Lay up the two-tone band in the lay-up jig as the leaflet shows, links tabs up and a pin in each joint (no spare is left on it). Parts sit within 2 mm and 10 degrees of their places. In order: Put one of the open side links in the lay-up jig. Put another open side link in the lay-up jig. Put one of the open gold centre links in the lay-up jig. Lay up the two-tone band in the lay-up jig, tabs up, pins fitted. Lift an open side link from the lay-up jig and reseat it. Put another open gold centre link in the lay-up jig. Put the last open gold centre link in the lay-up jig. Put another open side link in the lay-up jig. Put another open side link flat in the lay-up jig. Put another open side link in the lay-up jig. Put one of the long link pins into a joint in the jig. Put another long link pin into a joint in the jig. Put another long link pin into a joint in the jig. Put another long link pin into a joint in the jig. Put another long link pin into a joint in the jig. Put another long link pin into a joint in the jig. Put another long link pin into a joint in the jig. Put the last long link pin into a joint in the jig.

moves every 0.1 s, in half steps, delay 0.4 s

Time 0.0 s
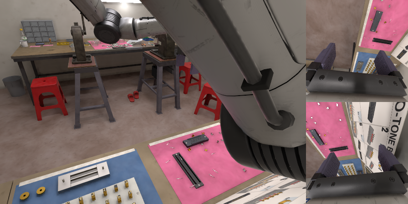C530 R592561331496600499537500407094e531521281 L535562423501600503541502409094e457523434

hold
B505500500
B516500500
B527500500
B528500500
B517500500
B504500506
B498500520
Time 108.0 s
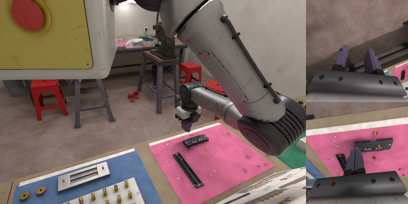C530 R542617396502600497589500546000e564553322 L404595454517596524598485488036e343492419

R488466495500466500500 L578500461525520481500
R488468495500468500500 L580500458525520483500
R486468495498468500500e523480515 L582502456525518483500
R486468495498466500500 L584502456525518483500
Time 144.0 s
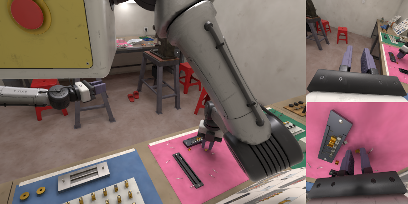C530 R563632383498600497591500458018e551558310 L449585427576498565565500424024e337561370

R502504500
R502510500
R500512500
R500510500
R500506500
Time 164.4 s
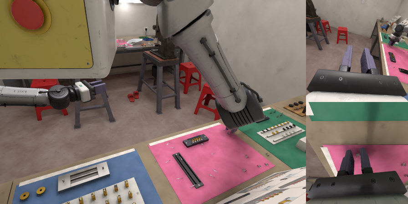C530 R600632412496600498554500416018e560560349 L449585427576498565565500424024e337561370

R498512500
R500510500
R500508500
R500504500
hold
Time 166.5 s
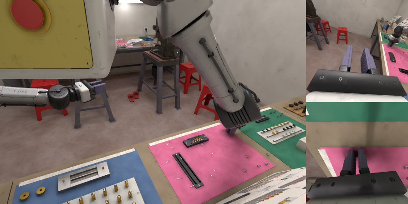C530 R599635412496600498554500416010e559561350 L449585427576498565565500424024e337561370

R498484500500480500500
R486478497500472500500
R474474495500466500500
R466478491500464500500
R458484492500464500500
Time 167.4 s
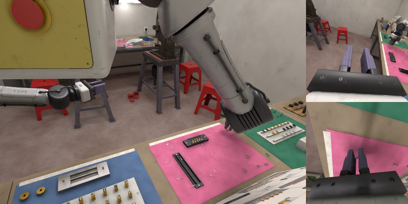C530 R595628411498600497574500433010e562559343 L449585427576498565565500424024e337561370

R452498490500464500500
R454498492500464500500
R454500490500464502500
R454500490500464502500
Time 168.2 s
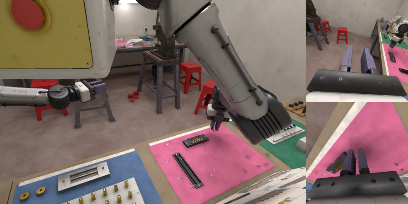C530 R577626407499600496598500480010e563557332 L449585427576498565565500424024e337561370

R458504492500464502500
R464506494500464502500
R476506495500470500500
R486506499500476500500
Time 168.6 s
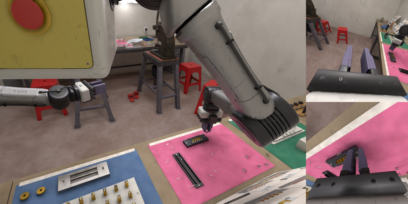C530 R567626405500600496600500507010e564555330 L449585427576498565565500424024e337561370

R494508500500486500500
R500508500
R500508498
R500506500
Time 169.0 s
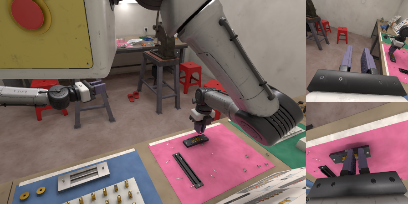C530 R560627404501600496595500531010e565554330 L449585427576498565565500424024e337561370

hold
hold
hold
R500502500
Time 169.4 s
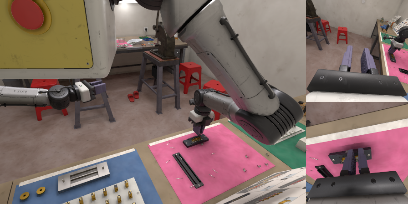C530 R559629404501600497593500537010e565554330 L449585427576498565565500424024e337561370

R500506500
R500506500
R500506500
R500506500
hold
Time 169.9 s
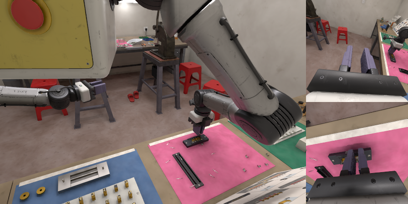C530 R559629404501600497593500537010e565554330 L449585427576498565565500424024e337561370

R500502500
hold
hold
hold
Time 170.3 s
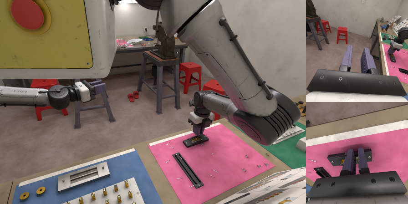C530 R559631404501600497593500537010e564555331 L449585427576498565565500424024e337561370

hold
hold
R500502498
hold
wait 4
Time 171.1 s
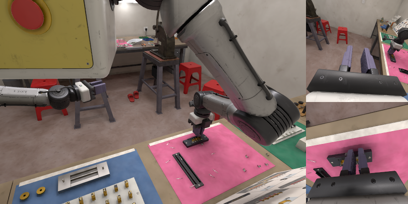C530 R559631404501600497593500537010e564555331 L449585427576498565565500424024e337561370

hold
hold
R502500500
R502502500
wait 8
R500500500500500500508
hold
hold
hold
hold
hold
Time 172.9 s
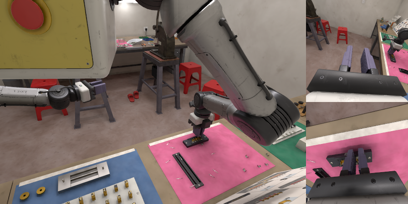C530 R559631404501600497593500537010e564555331 L449585427576498565565500424024e337561370

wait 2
R500492500
R500486500
R502484498500510500500
R508484496500520500500
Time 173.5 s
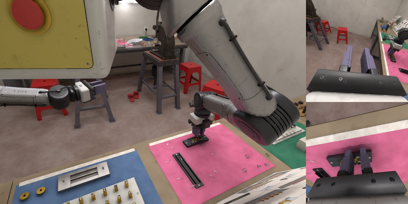C530 R559631404501600497593500537018e564555331 L449585427576498565565500424024e337561370

R520486489500528500500
R533488481500534500500e493500476
R543492476500538500500
R545496472500538500500
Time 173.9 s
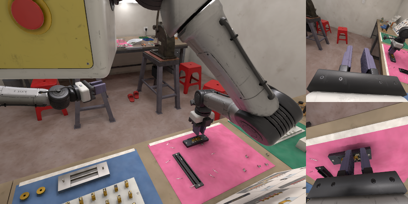C530 R560629404501600497595500532018e565554330 L449585427576498565565500424024e337561370

R545498474500538500500
R547498474500538500500
R547498474500538500500
R549500472500538500500
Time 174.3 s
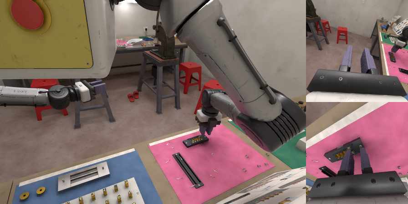C530 R567626399500600497600500507018e564554325 L449585427576498565565500424024e337561370

R547500472498538500500
R547500474498538500500
R547500474500538498500
R547502474500536498500
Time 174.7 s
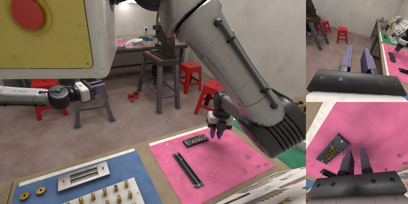C530 R576626393499600497598501479018e562553320 L449585427576498565565500424024e337561370

R547502474500536500500
R547502476500538500500
R547504474500538500500
R547504474500538500500
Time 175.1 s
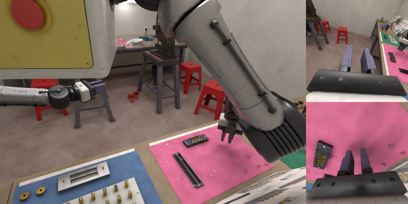C530 R585626387498600497588500452018e561553317 L449585427576498565565500424024e337561370

R547506472500538500500
R547506474500536498500
R541510476500536498500
R533514481500536500500
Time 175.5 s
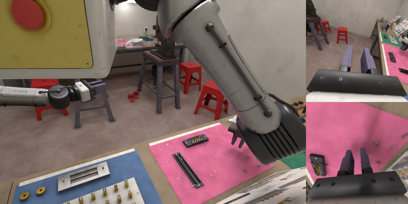C530 R595627381497600497571501430018e560554316 L449585427576498565565500424024e337561370

R521514487500532500500
R510510496500526498500
R502510500500514498500
R498512500
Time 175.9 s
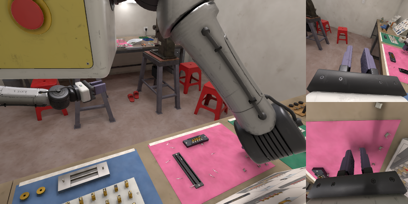C530 R603629376496600499549501413018e559555317 L449585427576498565565500424024e337561370

R500510500500500500500
R500506500
hold
hold
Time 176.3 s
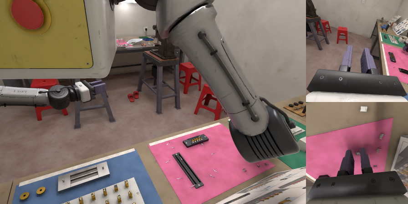C530 R605631375497600499536501407018e557557319 L448585427576498565565500424024e337561370

hold
R500506500
R500510500
R500512500
R502510500
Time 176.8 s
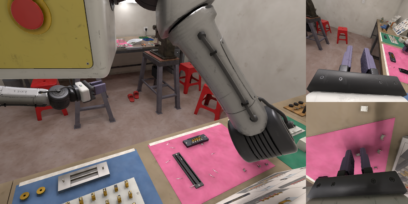C530 R605632375497600499536501407018e557558319 L449585427576498565565500424024e337561370

R502508500
R500504500
hold
R500500500500500500497
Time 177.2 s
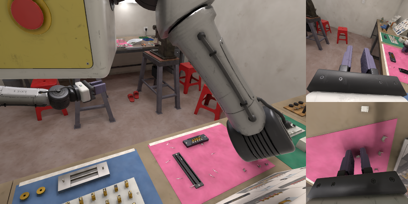C530 R605634375497600499536501407018e557558320 L449585427576498565565500424024e337561370

R500500500
hold
R500500500500500500497
hold
R500500500500500500497
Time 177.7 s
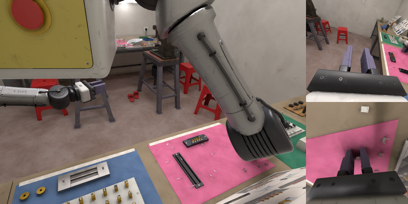C530 R605635375497600499536500407018e557559321 L449585427576498565565500424024e337561370

hold
hold
hold
hold
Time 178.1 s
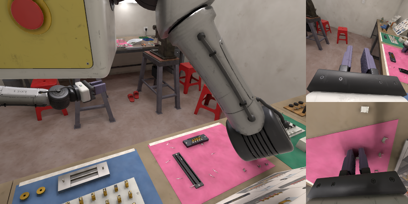C530 R605635375497600499536500407012e557559321 L449585427576498565565500424024e337561370

R500492500
R500486500
R500482500500490500500
R496482502500480500500
R484478509500472500500
R471474515500466500500
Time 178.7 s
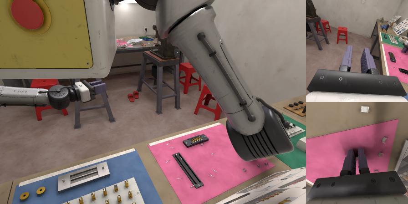C530 R605635375497600499536501407010e557558320 L448585427576498565565500424024e337561370

R459478520500462500500
R453486524500462502500
R451492524498462502500
R449494526500462500500
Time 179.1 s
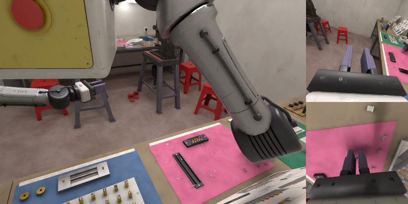C530 R604630376497600499547500412010e558556318 L449585427576498565565500424024e337561370

R449496526500462500500
R449498526500462500500
R449496526500462500500
R449496526500462502500
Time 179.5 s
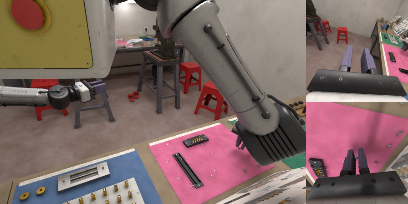C530 R595627380497600497570500429010e559554315 L449585427576498565565500424024e337561370

R449498524500462502500
R449500526500464500500
R449500526500464500500
R449500526500462500500
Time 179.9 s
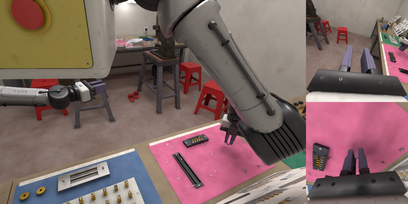C530 R585626386498600497587500451010e560554316 L449585427576498565565500424024e337561370

R451500526500462500500
R449500526500462502500
R449502526500464502500
R451504526500464500500
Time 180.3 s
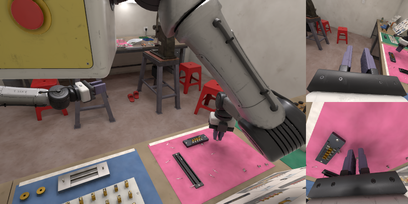C530 R574626392499600496597500477010e562553318 L449585427576498565565500424024e337561370

R455506524500462500500
R463506520500462500500
R475506513500468500500
R486506507500476502500
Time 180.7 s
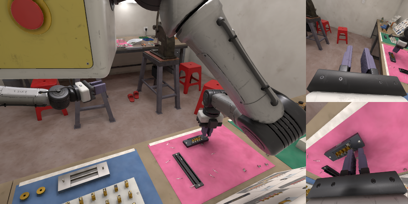C530 R564626398500600496600500505010e563554323 L449585427576498565565500424024e337561370

R494508502500486502500
R498508500
R500508500
hold
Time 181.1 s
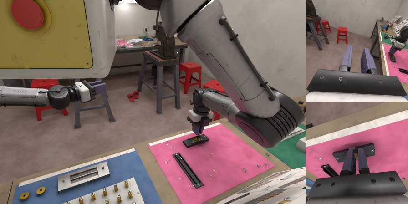C530 R557627402501600496595500532010e565554328 L449585427576498565565500424024e337561370

hold
hold
R500504500
R500506500
